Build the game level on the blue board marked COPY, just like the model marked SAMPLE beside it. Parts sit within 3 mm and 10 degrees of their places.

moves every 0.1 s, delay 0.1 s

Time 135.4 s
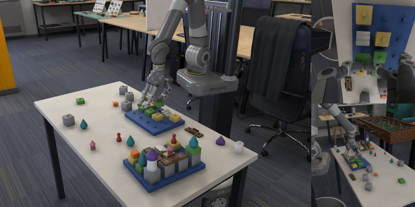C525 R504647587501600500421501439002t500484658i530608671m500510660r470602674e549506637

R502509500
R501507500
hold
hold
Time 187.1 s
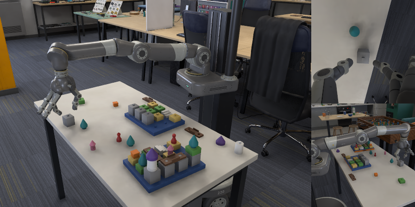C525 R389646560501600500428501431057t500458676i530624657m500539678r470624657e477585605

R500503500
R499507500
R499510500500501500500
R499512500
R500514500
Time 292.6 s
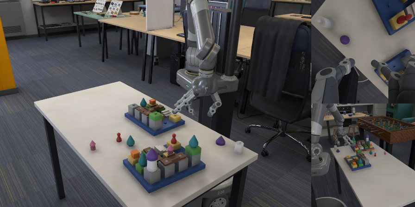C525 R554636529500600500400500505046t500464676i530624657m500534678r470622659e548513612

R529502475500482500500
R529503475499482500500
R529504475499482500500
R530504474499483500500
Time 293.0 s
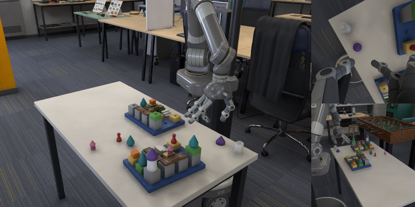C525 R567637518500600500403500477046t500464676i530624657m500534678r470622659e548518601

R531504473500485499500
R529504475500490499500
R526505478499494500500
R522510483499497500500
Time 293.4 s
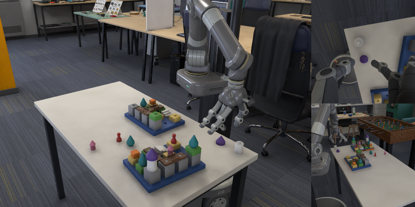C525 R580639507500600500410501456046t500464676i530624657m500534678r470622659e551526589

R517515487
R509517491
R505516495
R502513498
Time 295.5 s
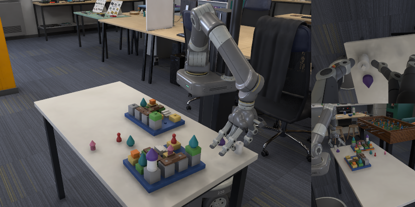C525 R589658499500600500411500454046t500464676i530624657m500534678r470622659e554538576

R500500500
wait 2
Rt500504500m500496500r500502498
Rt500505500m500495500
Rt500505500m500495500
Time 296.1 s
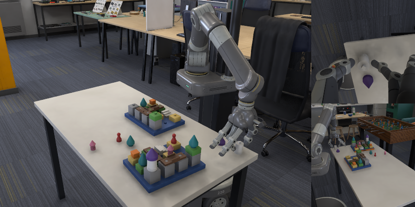C525 R589658499500600500411500454045t500465676i530624657m500533678r470622659e554538576

Rt500505500m500495500r500503497
Rt500505500m500495500
Rt500505500m500495500
Rt500505500m500495500
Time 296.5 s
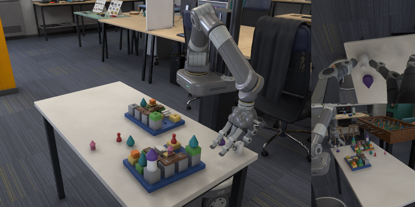C525 R589658499500600500411500454033t500471676i530624657m500527678r470621660e554538576

Rt500503499m500495498r500503497
Rt500507498i500497503m500488496r500500499
Rt500512496i500493506m500481493r500496503
Ri500491508m500481493r500494505
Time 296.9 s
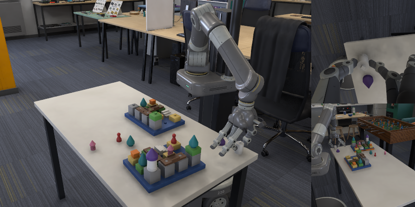C525 R589658499500600500411500454029t500473676i530623659m500525678r470618663e554538576

Rt500513495i500492506m500480493r500495504
Ri500491506r500496503
Rt500513496i500494504
Rr500497502
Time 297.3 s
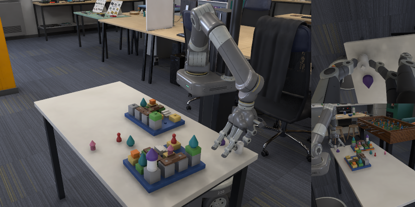C525 R589658499500600500411500454028t500473675i530608670m500524678r470611668e554538576

R500499500
R500495500i500503498
R500489500
R500483500r500499501
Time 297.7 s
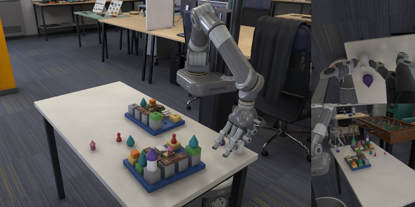C525 R589656499500600500411500454028t500473676i530604673m500524678r470608670e554538576

R499479500
R499475501
R498471502
R492469506500502500500
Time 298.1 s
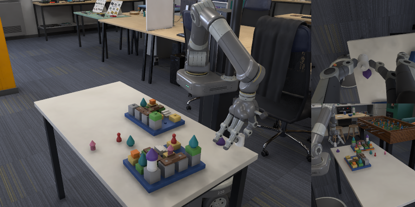C525 R588646499500600499411500454028t500473676i530604673m500524678r470606671e554534580

R484471512500503500500
R474480520500505500500
R468490526501507500500
R463494528501509500500
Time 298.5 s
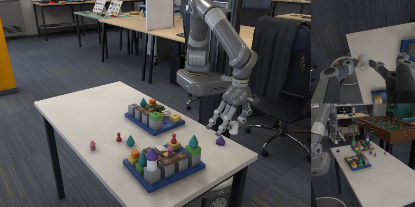C525 R580636506500600499409500459028t500473676i530604673m500524678r470606672e552526589

R462494528501510500500
R463495529501510500500
R464496528500509500500
R464496528500509500500
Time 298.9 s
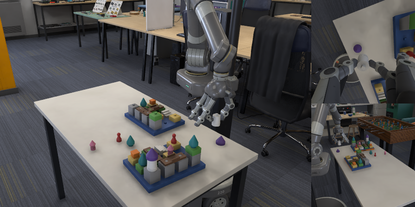C525 R563634518501600499404500473028t500473676i530604673m500524678r470606672e548518602

R463495530501510500500
R463494530501510500500
R464494530501510501500
R464493529501510501500
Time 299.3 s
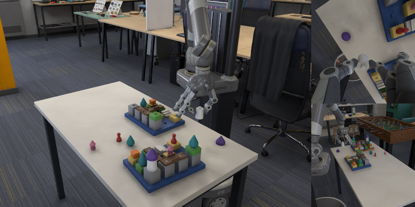C525 R547632531501600499401501488028t500473676i530604673m500524678r470606672e547512615

R464493528501510500500
R463495528500510500500
R463496529500509500500
R463496530501509500500
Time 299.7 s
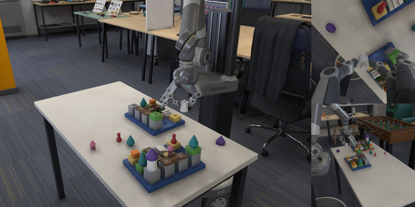C525 R531629544500600498400500503027t500473676i530604673m500524678r470606672e549508625

R463496529501510500500
R462497528501510500500
R461498527501510501500
R459499525501510501500
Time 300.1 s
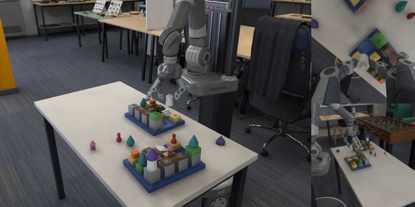C525 R514628557501600499402501518027t500473676i530604673m500524678r470606672e550507632

R458499523500510500500
R458500523500509500500
R459500523501509501500
R461500522501509501500
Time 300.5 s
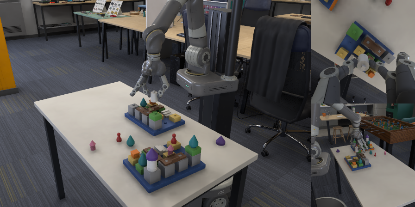C525 R496628567501600499405501533027t500473676i530604673m500524678r470606672e547507634

R462501521500508500500
R465501519500506500500
R469502517500504501500
R476507514
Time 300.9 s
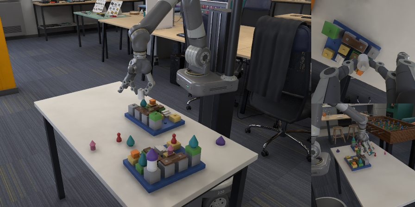C525 R479628576501600499410501543027t500473676i530604673m500524678r470606672e542508634

R482513512500501501500
R487515508
R493516504
R497513501
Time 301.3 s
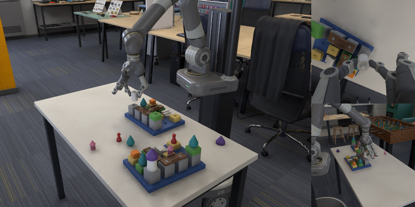C525 R472634581500600499410500544027t500473676i530604673m500524678r470606672e536509633

R499509500
R500504500
R500501500500500500500
hold
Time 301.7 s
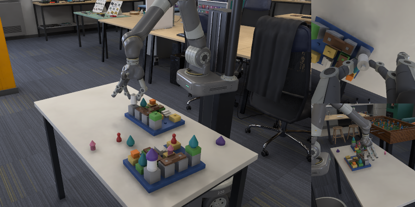C525 R472637581500600499410500544027t500473676i530604673m500524678r470606672e534510631

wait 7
R500500499
R499501498500501500500
R499502498
R500502499500501500500
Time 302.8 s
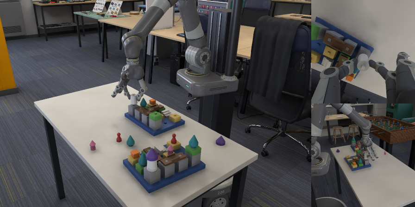C525 R471637580500600499411500545027t500473676i530604673m500524678r470606672e534511631

hold
hold
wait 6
R499500500
hold
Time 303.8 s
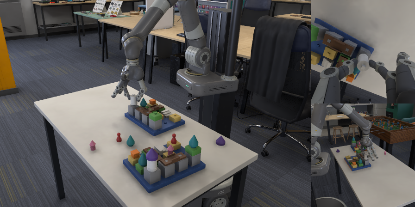C525 R471638580500600499411500545027t500473676i530604673m500524678r470606672e533511631

hold
R500500500
R500501500
R500502500
R500503500
R500503501
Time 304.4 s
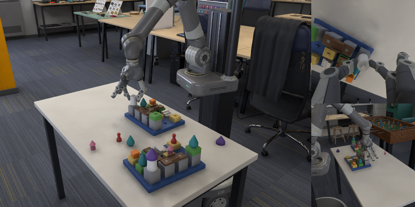C525 R471638580500600499411500545027t500473676i530605673m500524678r470606672e533511630

R500503501
R500503500
R500503500
R500503500
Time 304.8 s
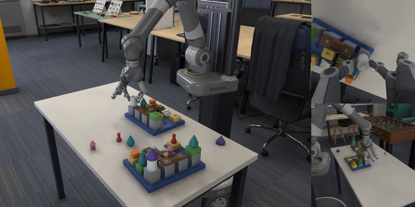C525 R471640580500600499411500546027t500473676i530605672m500524678r470606672e532511630

hold
R500500500
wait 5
Rt500512496m500482494r500502499
Rt500506498i500502499m500491497r500501499
Rt500499500i500501500m500500501r500499500
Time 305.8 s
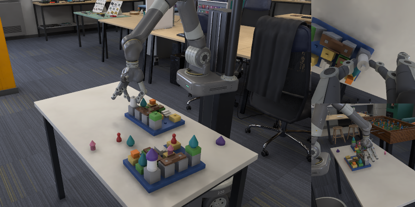C525 R471640580500600499411500546027t500473676i530605672m500524678r470606671e532511630

Rt500498500m500501500
Rt500497500m500503500r500498501
Rt500497500m500503499r500497502
Rt500491500i500507495m500509500r500505497
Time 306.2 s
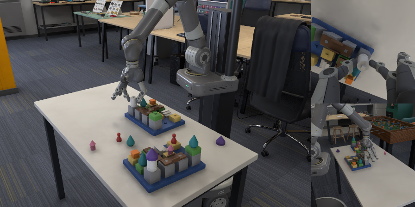C525 R471640580500600499411500546033t500471676i530604673m500527678r470605672e532511630

Rr500514491
Rt500494500i500514490r500514490
Ri500512491r500512491
Ri500508494r500509493
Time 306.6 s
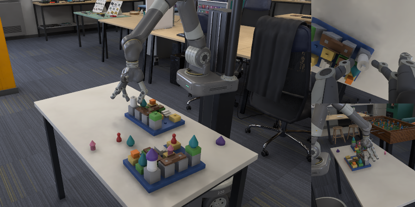C525 R471640580500600499411500546049t500463676i530612667m500535678r470617664e532511630

Ri500509492r500506495
Ri500508493r500503497
hold
Rr500502498
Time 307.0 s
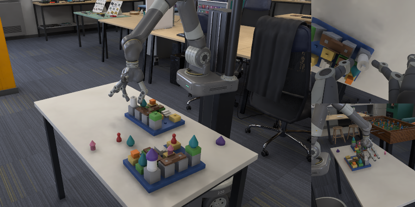C525 R471640580500600499411500546049t500462676i530623659m500535678r470623659e532511630

Rr500504496
R500497500r500504496
R500492500
R500486500r500504496
R500483500
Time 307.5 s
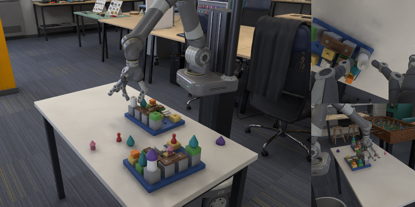C525 R471639580500600499411500545049t500462676i530624657m500535678r470622660e533511630

R503480498
R507477495
R515479491
R524486486
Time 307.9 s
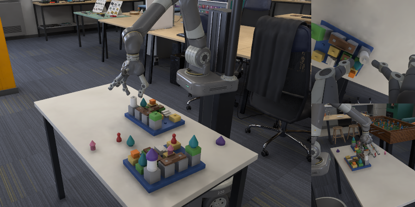C525 R473630579500600499411500546049t500462676i530624657m500535678r470622660e537509633

R530494482
R535499480501499499500
R537502479
R538503477500499500500
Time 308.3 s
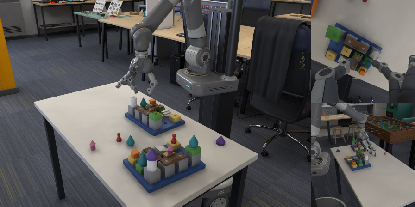C525 R485626572500600499411500545049t500462676i530624657m500535678r470622660e543508634

R539504475
R539504475500499499500
R539504476
R538503476499499499500
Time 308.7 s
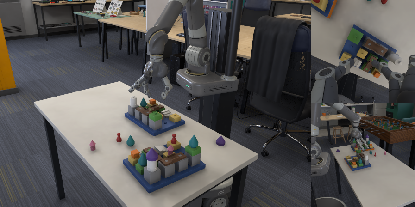C525 R503628561500600500410500544049t500462676i530624657m500535678r470622660e547507632

R538503476499498500500
R537504476
R537505476
R537506476500499499500
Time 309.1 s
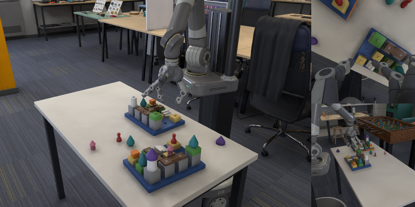C525 R519630550500600500409500542049t500462676i530624657m500535678r470622660e548508628

R537506477
R537504477499499500500
R537504478499498500500
R536504478
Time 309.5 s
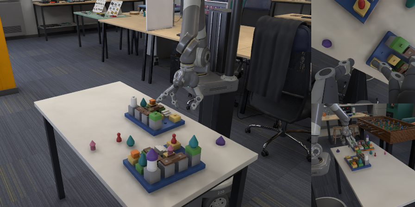C525 R536632540500600500409500541049t500462676i530624657m500535678r470622660e548510621

R537505477
R539506476500499500500
R539506477
R537504477499499499500
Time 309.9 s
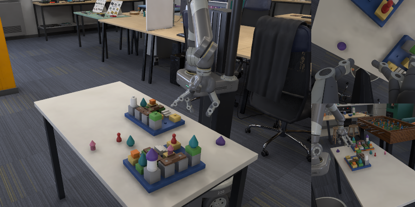C525 R553634530500600500408500540049t500462676i530624657m500535678r470622660e549513612

R533504479499499499500
R528507481
R522512485
R516516489
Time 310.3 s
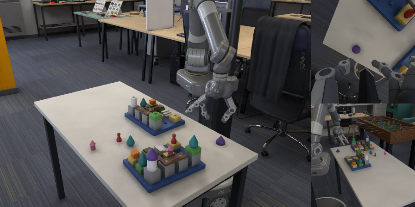C525 R567637520500600500408500539049t500462676i530624657m500535678r470622660e551517603

R510518494
R506518497
R503515499
R500511500
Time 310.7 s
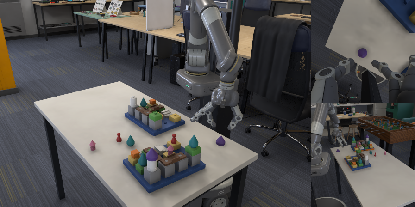C525 R573644517500600500408500539049t500462676i530624657m500535678r470622660e552521596

R499506500
R500502500
hold
hold
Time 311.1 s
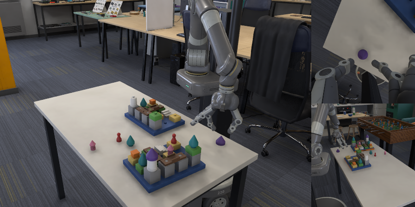C525 R573648516500600500408501539049t500462676i530624657m500535678r470622660e552522594

hold
Rt500499500m500501500
Rt500491503m500510502
Rt500472506m500528505
Rt500455502m500544502
Rt500458498m500542497
Rm500528495
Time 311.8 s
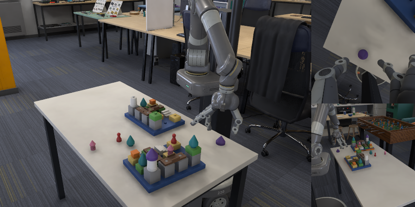C525 R573648517500600499408501539101t500438682i530624657m500563683r470622660e552522595

Rt500485496
Rt500490497
Rt500494498
Rt500503499m500495500r500503497
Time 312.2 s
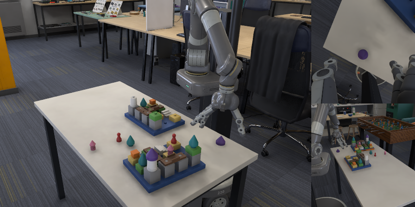C525 R573648517500600499408501539152t500410677i530624657m500590678r470622660e552522595

R500501500t500512500m500488500
R500502500
R500503500t500509499m500490499
R500504500t500508499m500490499
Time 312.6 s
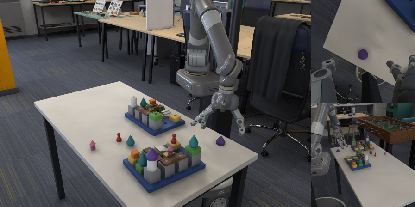C525 R573648516500600499408501539138t500418677i530624657m500580679r470621660e552522594

R499505500t500507499m500489499
R499506500t500506500m500488500
R500508500t500507499m500487500
R501508500t500507500m500487501
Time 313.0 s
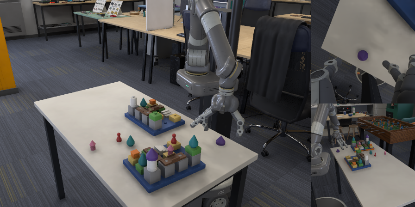C525 R573650516500600500408500539117t500426676i530624657m500566678r470621660e552523593

R501508500t500508500m500488500
R500509501t500508500m500488499
R500510500t500509500m500488494
R500509500t500510500m500488488
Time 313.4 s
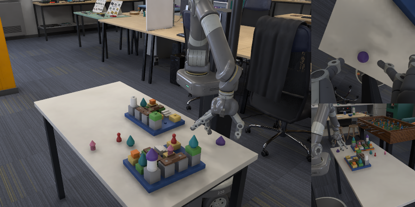C525 R573654516500600500408500539093t500434676i530624657m500551678r470621660e552524591

R500508500t500510500m500488484
R500507501t500510500m500496493
R500505500t500510499m500497494
R500503500t500511492
